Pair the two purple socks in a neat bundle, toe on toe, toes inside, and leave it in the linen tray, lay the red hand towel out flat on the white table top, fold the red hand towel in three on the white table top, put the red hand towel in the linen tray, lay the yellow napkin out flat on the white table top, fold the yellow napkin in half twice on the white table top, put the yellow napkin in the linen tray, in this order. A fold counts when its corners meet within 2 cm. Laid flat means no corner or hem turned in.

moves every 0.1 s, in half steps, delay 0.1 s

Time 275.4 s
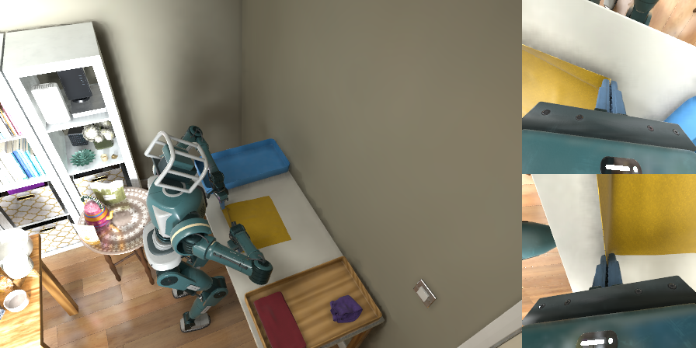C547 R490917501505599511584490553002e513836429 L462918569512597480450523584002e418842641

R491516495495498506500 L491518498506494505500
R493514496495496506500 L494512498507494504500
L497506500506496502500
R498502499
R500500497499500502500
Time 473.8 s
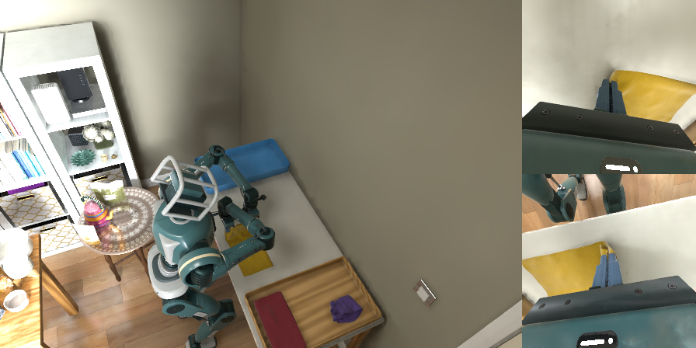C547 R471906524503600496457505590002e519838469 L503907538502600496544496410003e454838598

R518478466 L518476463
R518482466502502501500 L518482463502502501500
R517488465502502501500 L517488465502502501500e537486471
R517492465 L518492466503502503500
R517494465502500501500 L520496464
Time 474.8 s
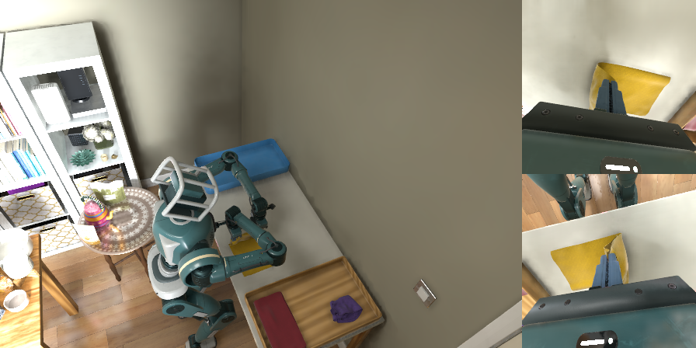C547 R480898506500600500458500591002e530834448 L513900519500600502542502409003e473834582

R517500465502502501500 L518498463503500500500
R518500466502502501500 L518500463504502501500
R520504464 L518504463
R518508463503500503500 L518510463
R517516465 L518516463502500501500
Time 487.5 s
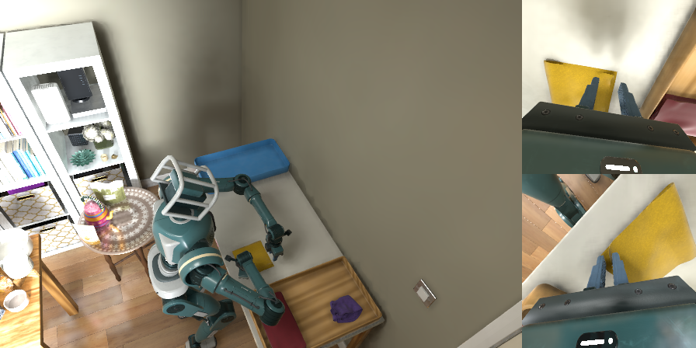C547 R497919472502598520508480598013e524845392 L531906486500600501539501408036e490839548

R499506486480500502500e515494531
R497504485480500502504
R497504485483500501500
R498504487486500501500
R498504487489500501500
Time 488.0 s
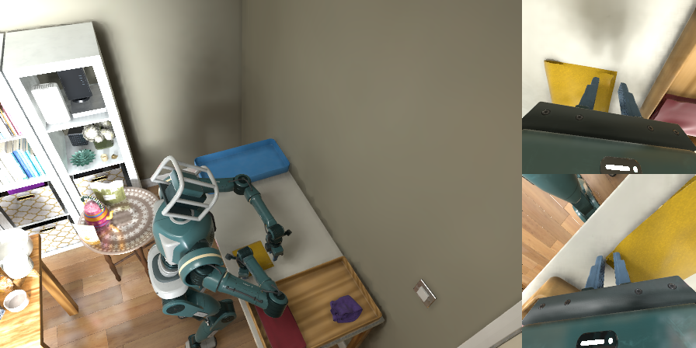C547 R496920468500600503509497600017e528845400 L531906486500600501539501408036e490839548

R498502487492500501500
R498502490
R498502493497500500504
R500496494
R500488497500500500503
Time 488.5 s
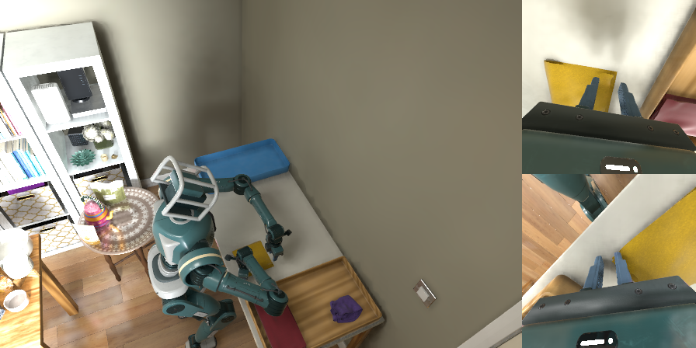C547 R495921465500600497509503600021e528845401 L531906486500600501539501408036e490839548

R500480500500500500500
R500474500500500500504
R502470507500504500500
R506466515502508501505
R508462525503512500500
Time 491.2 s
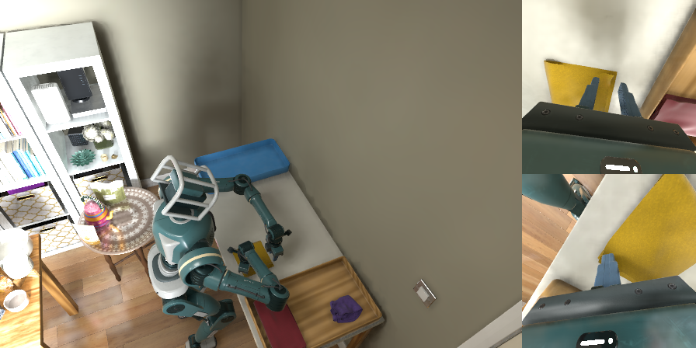C547 R497918472500600500523500597000e529844406 L531906486500600501539501408036e490839548

R498512496
R500510497
R500508500
R500506500
hold
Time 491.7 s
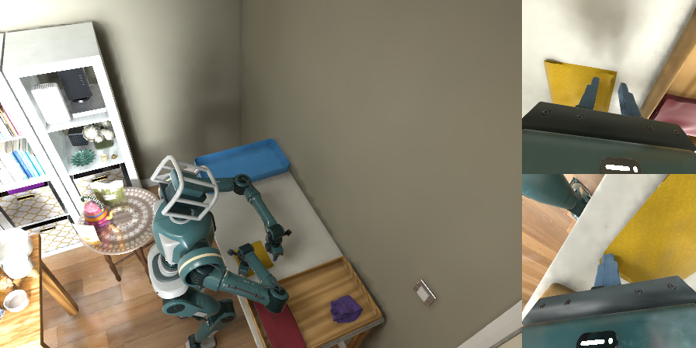C547 R497921472500600500523500597000e529846405 L531906486500600501539501408036e490839548

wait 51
R500498500
R500492500
R502482501
R502474501500500500514
R502470501500500500509
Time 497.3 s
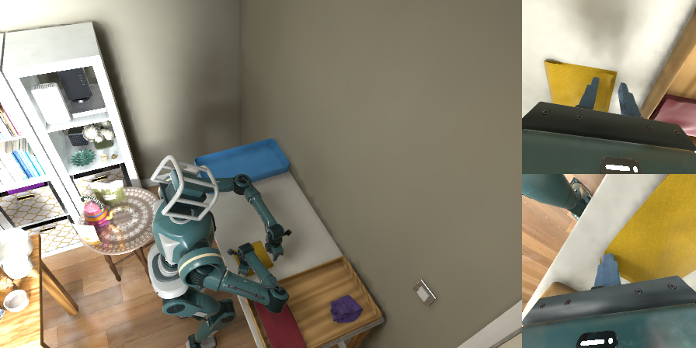C547 R497920472500600500523500597000e529845405 L531906486500600501539501408036e490839548

R504466501500500500521
R505462504
R505462504500500500521
R506468505
R506476502
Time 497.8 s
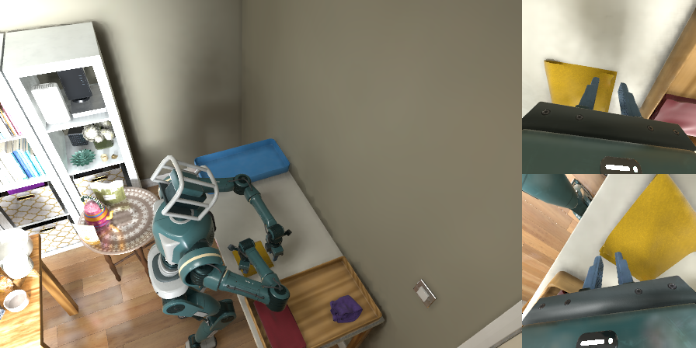C547 R498910472500600501523499597027e530840404 L531906486500600501539501408036e490839548

R503488503
R500496500
R500500500
hold
R500502500500500500503
R498508499506500500500
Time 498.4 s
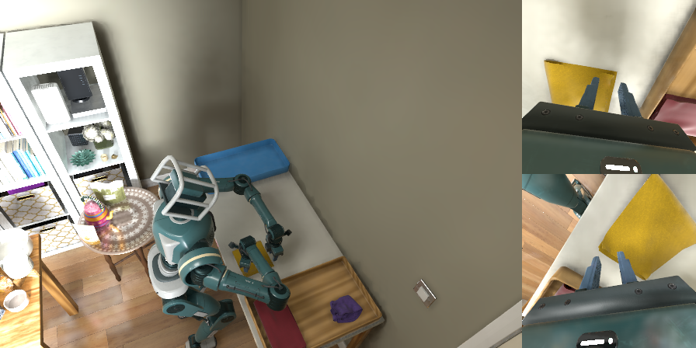C547 R499907473500600501523499597030e530838404 L531906486500600501539501408036e490839548

R497514495513500498494
R494522492519502496500
R494528492524502494500
R492530494522502495500
R494526495515502497500
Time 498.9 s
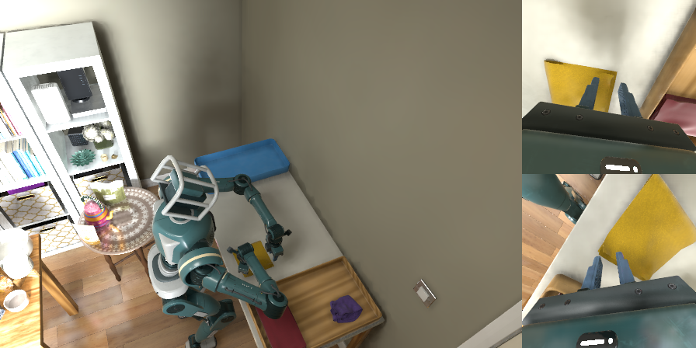C547 R498911471503599513523486596026e526842396 L531906486500600501539501408036e490839548

R497522497508500499500
R498518499
R500516500500500500503
R500514503
R500512503500500500496
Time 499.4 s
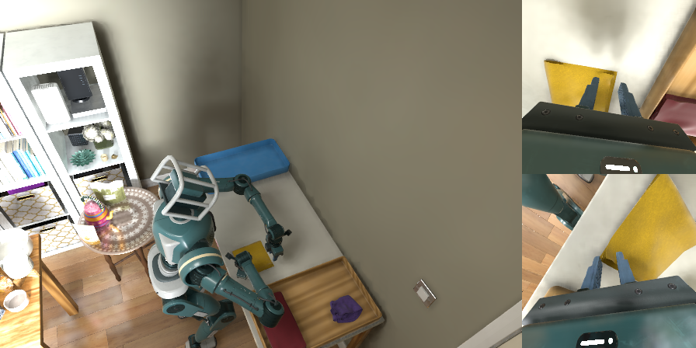C547 R497917471505598521523479595029e524846391 L531906486500600501539501408036e490839548

R500508503500500500491
R500504503
R502502504500500500496
R502500504e505496507
R500500506500500500496
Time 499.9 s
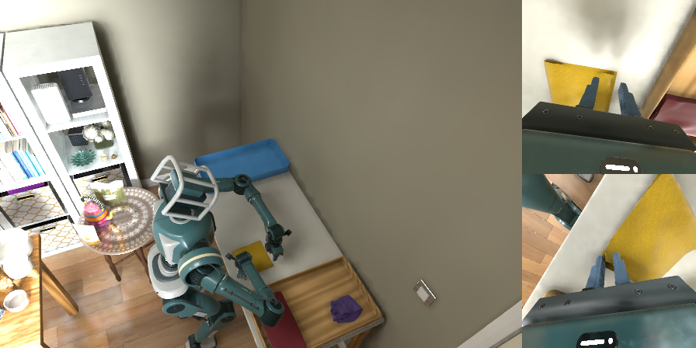C547 R497919472505598521523479595016e524847392 L531906486500600501539501408036e490839548

R500502506
R502502504500500500497
R502502504
R500500506
R500500506
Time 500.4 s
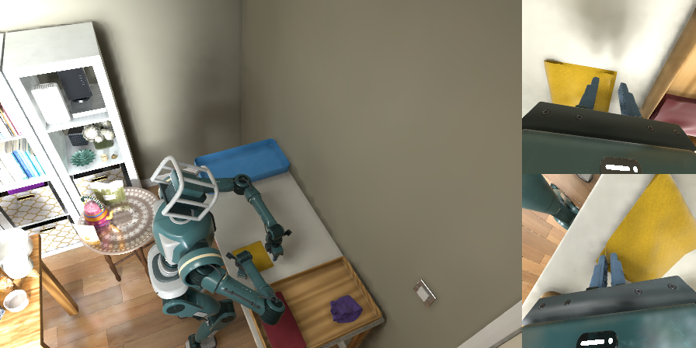C547 R497919473505598521523479595008e525847394 L531906486500600501539501408036e490839548

R502500504
hold
R502500501500500500503
R500500500500500500492
hold
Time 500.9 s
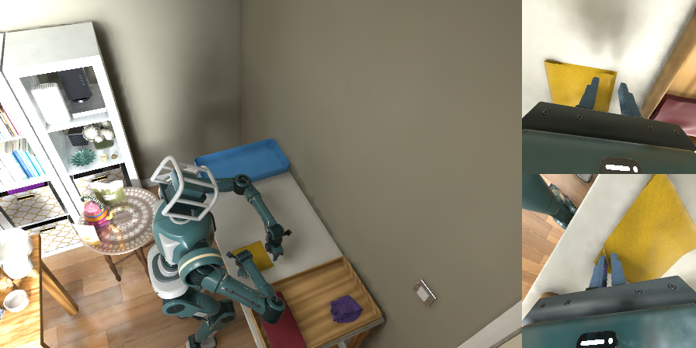C547 R498919474505598520524479595011e525847395 L531906486500600501539501408036e490839548

hold
hold
hold
hold
R500494503
R500486506
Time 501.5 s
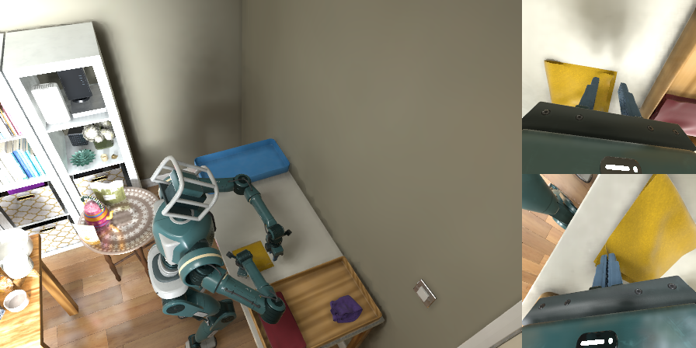C547 R498919474505598521524479595002e525847395 L531906486500600501539501408036e490839548

R504478511
R504474514
R504474517
R504480519
R508490528
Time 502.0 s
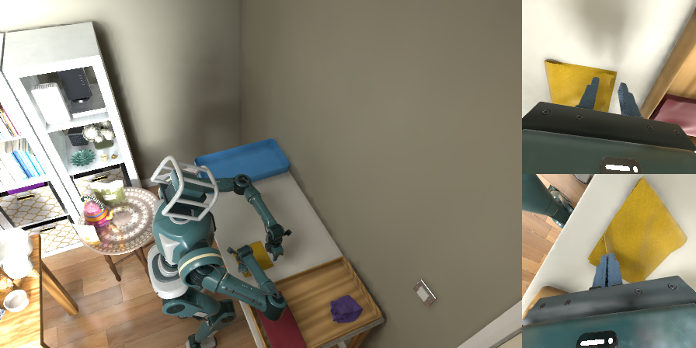C547 R499913477505598521523479595002e527844397 L531906486500600501539501408036e490839548

R510498535
R510504537
R509506536
R505510525501500498500
R503516515
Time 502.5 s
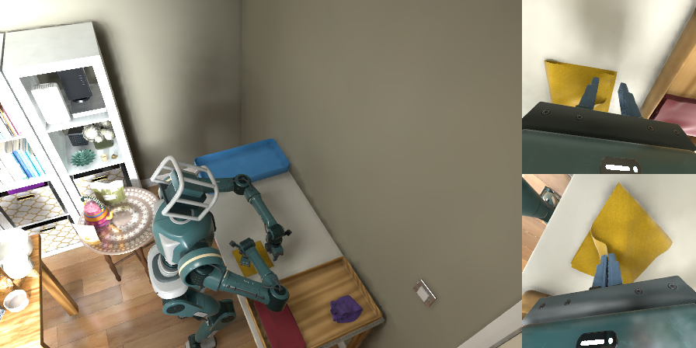C547 R501913486505598520524479595002e529845406 L531906486500600501539501408036e490839548

R502524510
R504528508
R502524504
R500518503
hold
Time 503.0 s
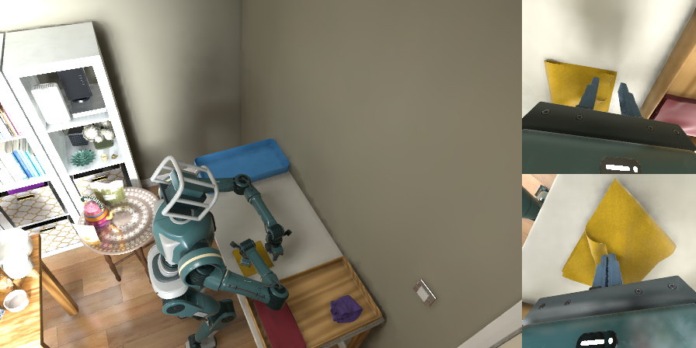C547 R501919488505598521523478595002e529849409 L531906486500600501539501408036e490839548

hold
R500500500
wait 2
R501492498e503488503
R500484497
R498476493
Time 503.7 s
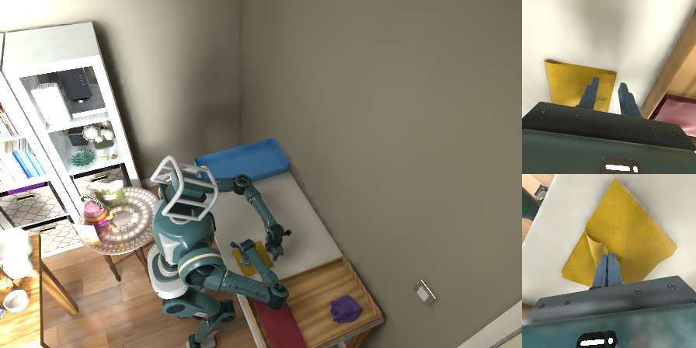C547 R502919488505598521523478595002e529848409 L531906486500600501539501408036e490839548

R496472492
R498474490
R498480487
R496490481
R495496475503500500500
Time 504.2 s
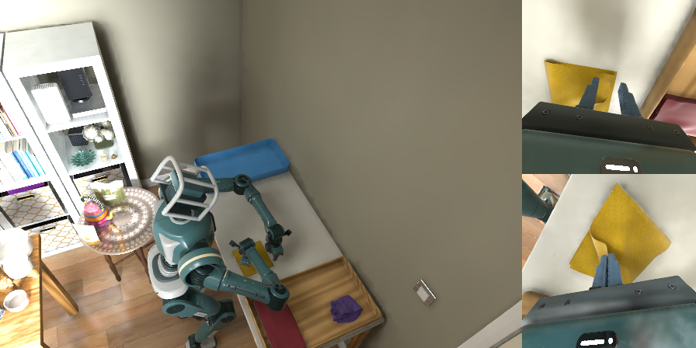C547 R501913485505598521523478595002e530845406 L531906486500600501539501408036e490839548

R492500469504500498500
R492500467506500500500
R492502467
R493502471503500500500
R494504479504500498500
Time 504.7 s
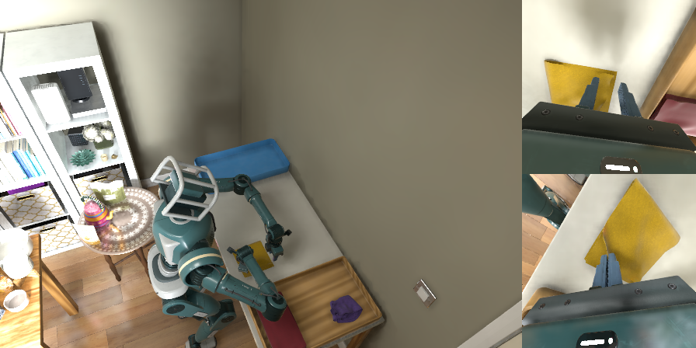C547 R499913477506597524523475594002e526844396 L531906486500600501539501408036e490839548

R494508482
R496514486
R498518487503500500500
R499516492
R498510493500500500515
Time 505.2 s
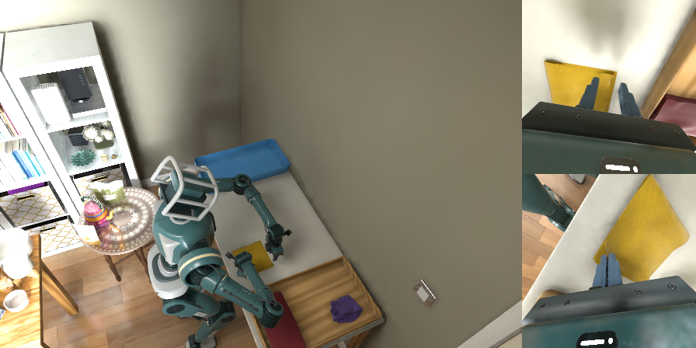C547 R498916473506596527523472593002e523846390 L531906486500600501539501408036e490839548

R498508493500500500508
R498506493500500500507
R496502492497500500500
R496500492496500502504
R499500492493500502500
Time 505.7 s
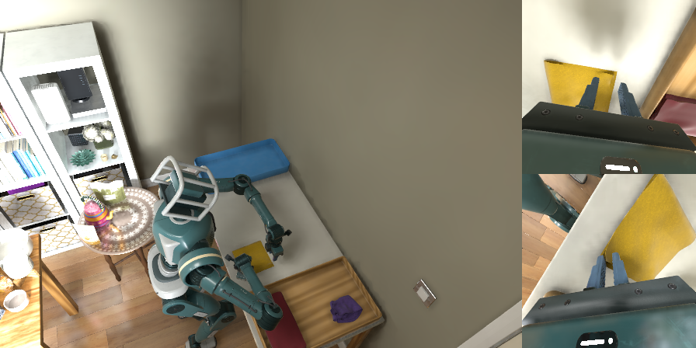C547 R497917471506596526523473593018e522846388 L531906486500600501539501408036e490839548

R499500492490500502504
R500500494489500501500
R500498497487500502503
R502494501489500504500
R503486503487500502504
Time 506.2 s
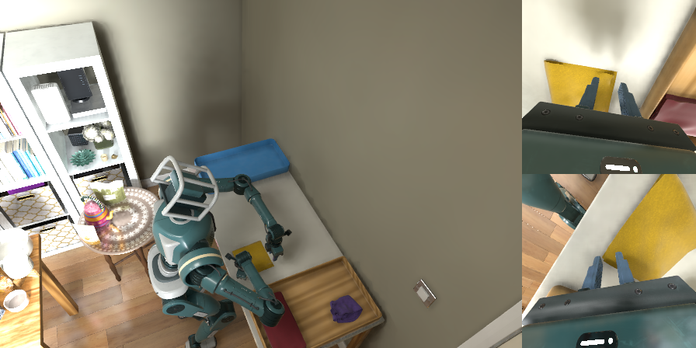C547 R497917470504598517524482596025e524846391 L531906486500600501539501408036e490839548

R505476507486500504500
R505468510485500506500e519472540
R507466511486500504500
R507466511487500502503
R505472510490500502500
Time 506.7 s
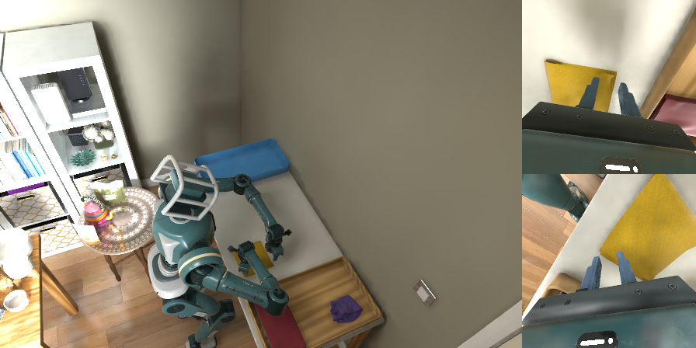C547 R498910472501600505524495597032e528840400 L531906486500600501539501408036e490839548

R503480505493500502500
hold
hold
hold
R502500501
R500500503 L500500503 B500499500
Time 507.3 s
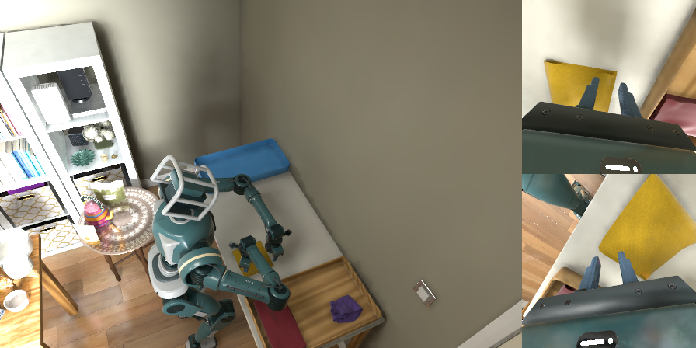C547 R499907473500600501524499597032e530838404 L531906486500600501539501408036e490839548

R498500506 L498500506 B500498500
R496500507 L496500507 B500496500
R497500510 L497500510 B500494500
R497500513 L496500515 B500493500
R496500515 L494500516 B500492500
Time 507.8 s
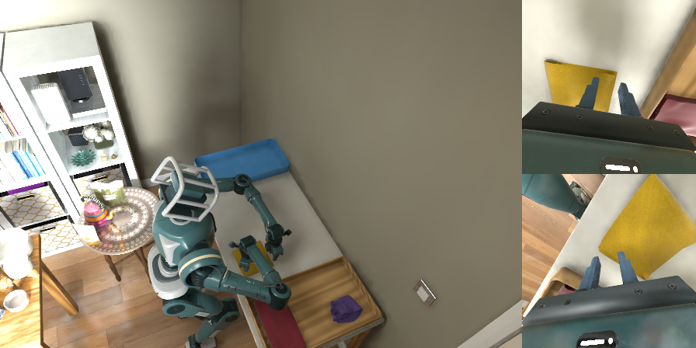C547 R499907473500600501524499597032e531838404 L531906486500600501539501408036e490839548

R493500518 L493500518 B500491500
R492500519 L492500519 B500490500
R492500522 L492500522 B500488500
R491500523 L492500525 B500487500
R489500525 L491500526 B500486500
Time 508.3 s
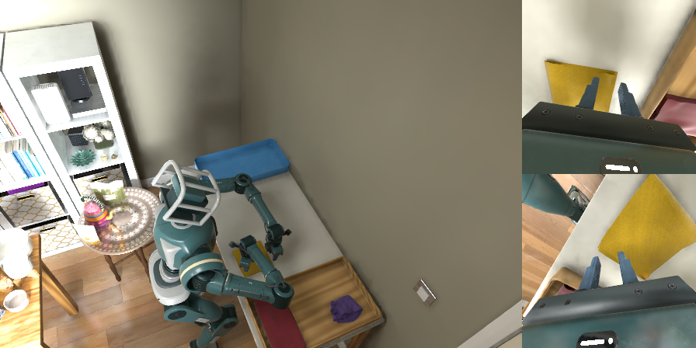C547 R499907473500600501524499597032e534839406 L531906487500600501539501408036e490839549

R488500527 L488500527 B500486500
R488500529 L490500528 B500485500
R490500531 L488500529 B500484500
R490500531 L488500529 B500484500
R489500532 L489500532 B500484500
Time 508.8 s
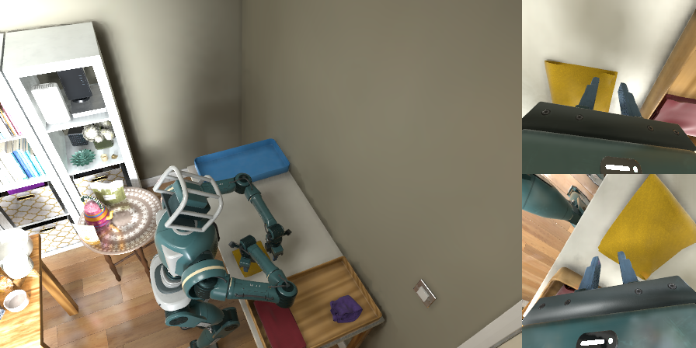C547 R499907473500600501524499597032e538840408 L531906487500600501539501408036e490838549

R486500532 L487500534 B500483500
R487500531 L489500532 B500483500
R487500531 L487500531 B500482500
R489500532 L487500531 B500483500
R489500532 L487500534 B500483500
